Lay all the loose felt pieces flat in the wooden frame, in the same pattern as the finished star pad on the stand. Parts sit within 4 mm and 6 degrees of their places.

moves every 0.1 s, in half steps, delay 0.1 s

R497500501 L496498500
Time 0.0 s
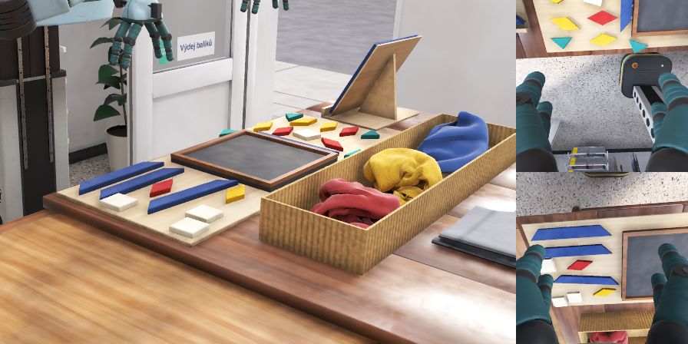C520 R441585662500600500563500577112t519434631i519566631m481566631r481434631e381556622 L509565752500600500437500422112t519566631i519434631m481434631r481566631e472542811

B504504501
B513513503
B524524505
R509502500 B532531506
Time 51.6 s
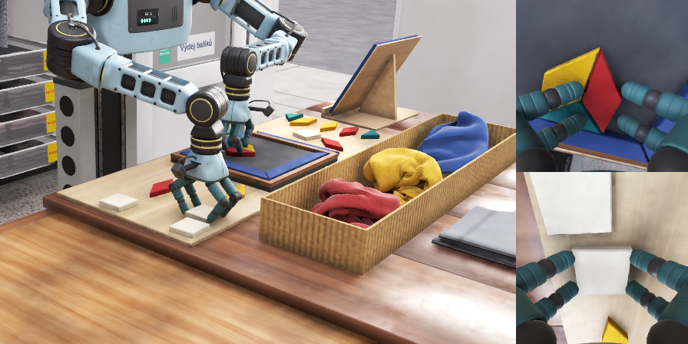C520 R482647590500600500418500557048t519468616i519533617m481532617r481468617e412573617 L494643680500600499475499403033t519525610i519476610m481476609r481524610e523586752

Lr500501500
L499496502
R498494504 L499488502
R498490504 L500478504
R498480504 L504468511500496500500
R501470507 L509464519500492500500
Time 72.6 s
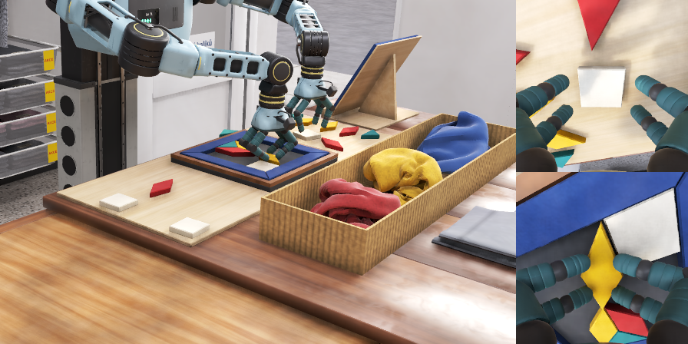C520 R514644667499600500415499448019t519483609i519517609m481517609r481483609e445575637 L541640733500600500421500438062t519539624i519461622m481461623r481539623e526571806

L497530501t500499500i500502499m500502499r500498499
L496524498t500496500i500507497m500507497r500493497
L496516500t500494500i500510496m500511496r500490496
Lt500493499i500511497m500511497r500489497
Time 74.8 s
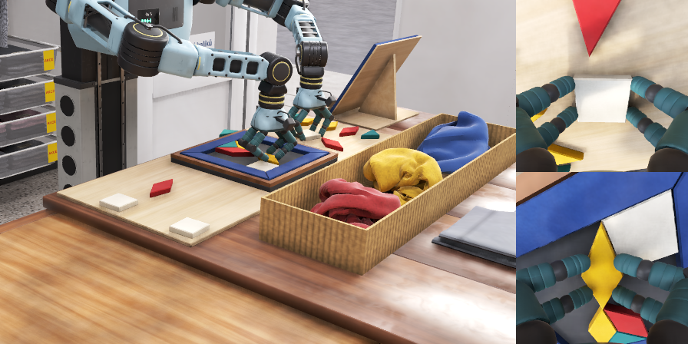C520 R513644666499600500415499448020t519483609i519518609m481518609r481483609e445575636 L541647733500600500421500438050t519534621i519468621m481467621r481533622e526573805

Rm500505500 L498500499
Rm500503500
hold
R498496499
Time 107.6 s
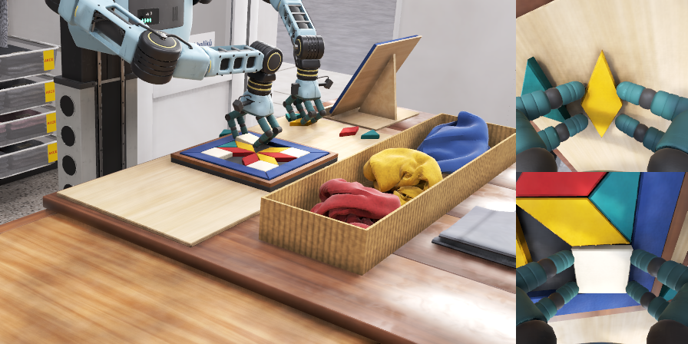C520 R503643701489599509419486557050t519467617i519534617m481533617r481467617e450581647 L540648764500600500556500417025t519519610i519478610m481479609r481520609e513558827

Rt500497503m500503503r500497503 Lt500494500i500505500m500505500r500495500
Ri500502502 Lt500499500i500503500m500505500r500495500
Lt500499499i500502499m500501499r500499500
R497494501 L498498499t500497497i500505497m500504497r500497498
R496484498i500502501 L498492499t500495497i500505496r500496497
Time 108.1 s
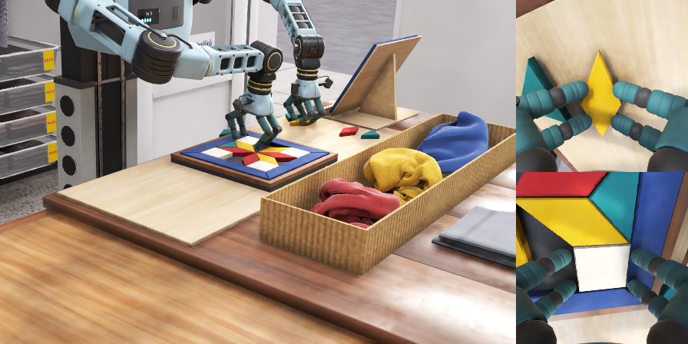C520 R503643701489599509419486557055t519464620i519535619m481536620r481464620e450581647 L540648764500600500556500417020t519517610i519481610m481482610r481517610e513558827

R492476492 L498482499
R485472480498500499500t500499500i500501500 L496472498t500496498
R472474459m500501500r500499500 L490462487501500498500m500505497r500496497
R458476436497500497500 L482456470i500506497m500506496
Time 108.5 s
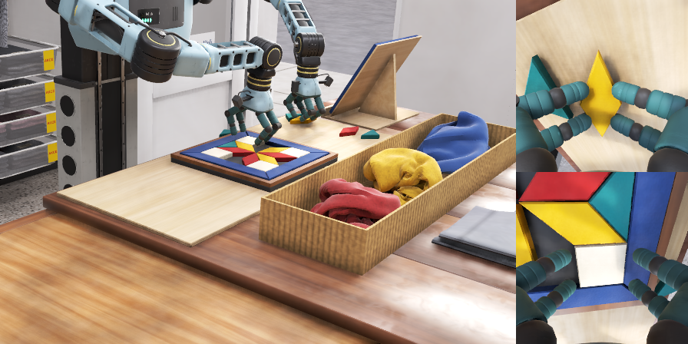C520 R502639700489599508419486557057t519464620i519537620m481536620r481464620e449580645 L540646764500600500556500417018t519516609i519481609m481482609r481516609e513557827

R444476412497500497500 L469450441
R436476398497500497500 L456448411t500495497m500507496r500495496
R429476388497500497500 L442458378500502500500
R426478385497500497500 L432472357i500507497m500508496r500494496e564580404
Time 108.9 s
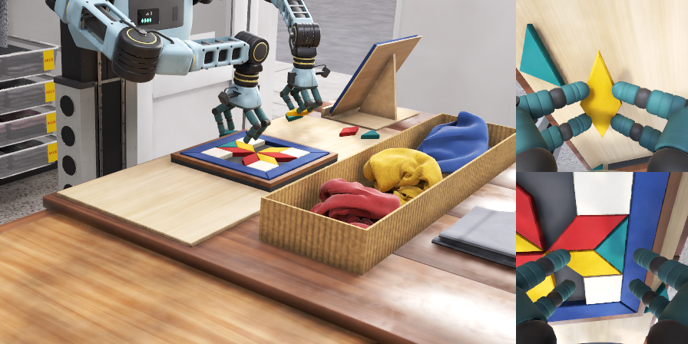C520 R494635686492599507419490558058t519463620i519537620m481537620r481463620e440578633 L536638756500600500556500417018t519516610i519481609m481482609r481516609e515559825

R426478385496500498500 L423484342i500508496m500508495r500493496
R426480385495500498500 L420488338500502500500t500494496i500508495m500509494
R426480385495500498500 L419492336r500492495
R424482384495500498500 L419496336500504500500
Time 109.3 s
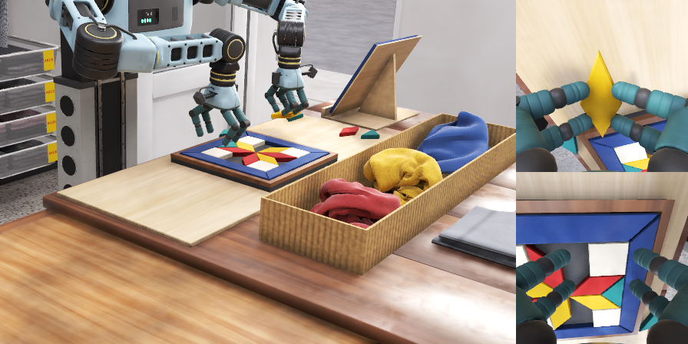C520 R482631667495600505419493558058t519463620i519537620m481537620r481463620e422574620 L524634730500600500555500417018t519516609i519482609m481482609r481516609e525574806

R424482384496500498500 L419500336t500495497i500507496m500508495r500493496
R426484385497500497500 L418504338t500494496i500508495
R427486387495498496500 L419506340498502499500m500509494
R429488393 L423510346
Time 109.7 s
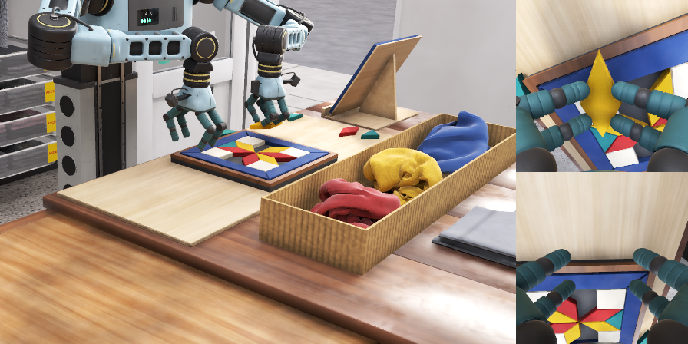C520 R470629647497600503419496558058t519463620i519537620m481537620r481463620e401569614 L511634702500600501554501416017t519516609i519482609m481482609r481516609e528584775

R439490405496500498500 L432514366496502498500
R449494421496500498500 L444518388
R463500445 L460524421496502500500
R476502465 L474526449496502500500
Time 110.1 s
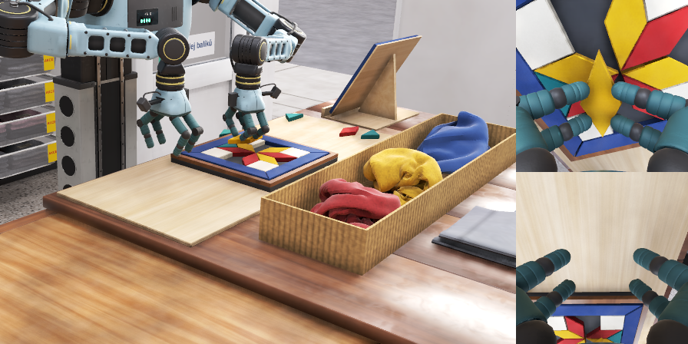C520 R459627629500600501418499558058t519463620i519537620m481537620r481463620e385564614 L499636677500600502553501415018t519516609i519482609m481482609r481516609e521587749

R488502484 L489520475
L497512492
hold
Lt500496498i500505497m500506496r500495497
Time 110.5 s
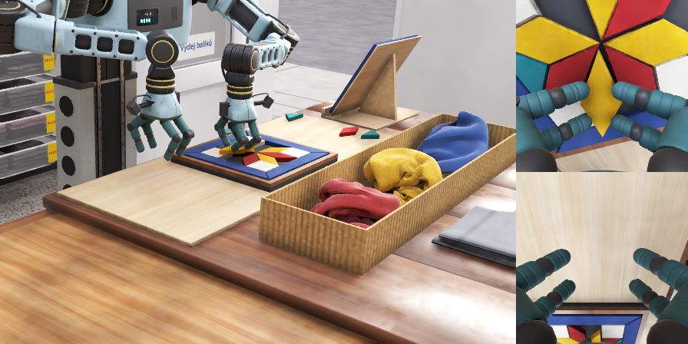C520 R456627624500600500418500558058t519463620i519537620m481537620r481463620e381563615 L496640670500600501553500415018t519516609i519482609m481482609r481516609e517587743

hold
hold
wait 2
R502498505 L500500504
hold
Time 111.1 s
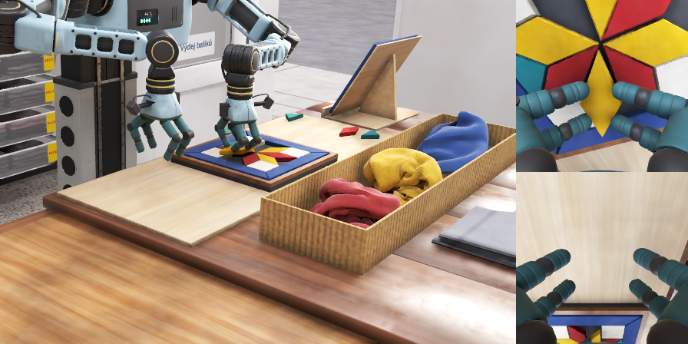C520 R456628624500600500418500558058t519463620i519537620m481537620r481463620e381563615 L496640670500600500553500415018t519516609i519481609m481482609r481516609e517587744

R502498505 L500500504
hold
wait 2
R498494504t500493509i500511511m500511511r500488511 L501504503498504499500
R498488504t500477511i500523511m500523511r500476511 L501508503498508499500
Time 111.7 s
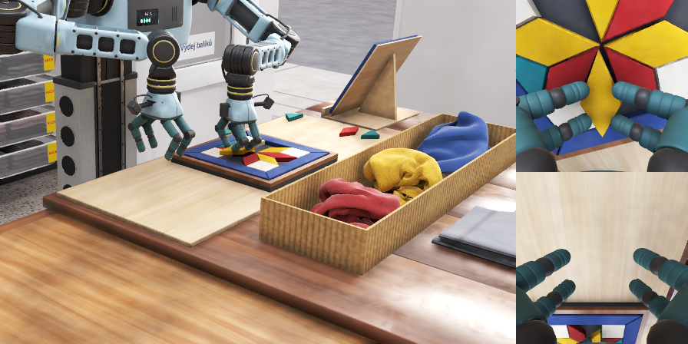C520 R456627625500600500418500558058t519463620i519537620m481537620r481463620e381563615 L496640670500600500553500415018t519516609i519481609m481482609r481516609e517587744

R499484502t500475510i500524510m500524510r500476510 L501514503498508499500
R501486503i500518503m500517503r500483503 L501516503
Rt500491500i500510500m500510500r500490500 L501514503
hold
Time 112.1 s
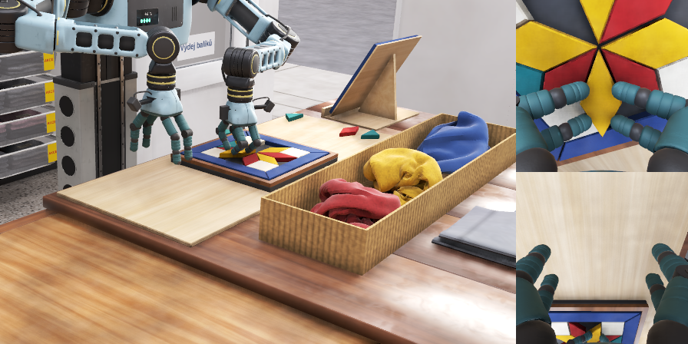C520 R456625625500600500418500558108t519438631i519561632m481561632r481439632e381562615 L496642670501600499549499413018t519516609i519481609m481482609r481516609e517588744

L499504502
R499498502t500499500
hold
hold
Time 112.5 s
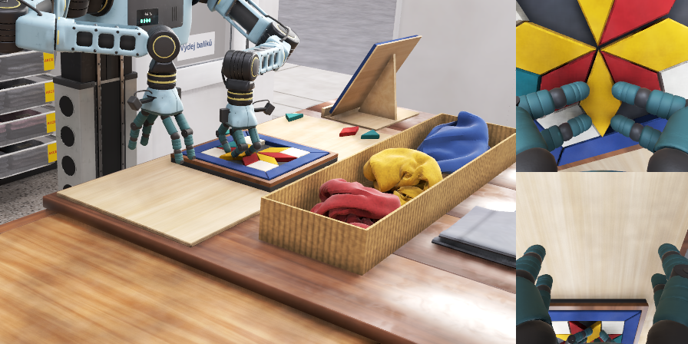C520 R456625625500600500418500558112t519434631i519566631m481566631r481434631e381562615 L496644670501600499549499413018t519516609i519481609m481482609r481516609e517588744

hold
Lt500498499i500503499m500504498r500497499
Lt500500499i500499500m500500501r500499500
Lt500502500i500498500m500498500r500502500
Lt500505500i500495500m500495500r500505500
Lt500506501m500494500r500506500
Lt500504500i500498500r500504500
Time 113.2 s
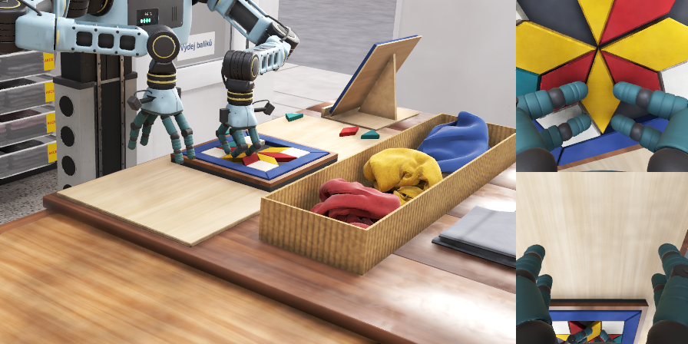C520 R456625625500600500418500558112t519434631i519566631m481566631r481434631e381562615 L496644670501600499549499413022t519518609i519480609m481481609r481518609e517588744

Lm500497500
hold
L498494504
L498486504
L496474509500506500500t500501500m500501500
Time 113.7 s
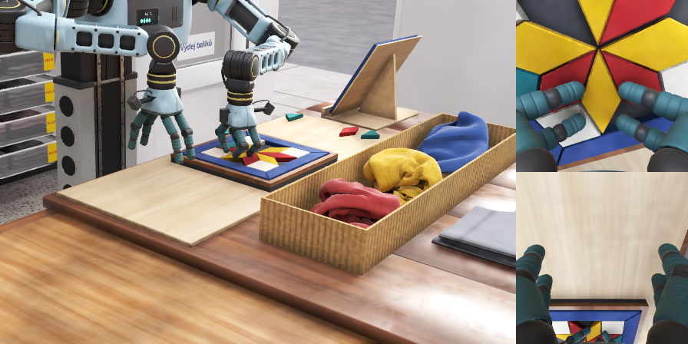C520 R456625625500600500418500558112t519434631i519566631m481566631r481434631e381562615 L496644670501600499549499413028t519522609i519477609m481476609r481522609e517588744

L489464519500514500500
L476458540500532500500
L456456566500554500500r500501500
L437458595503580499500
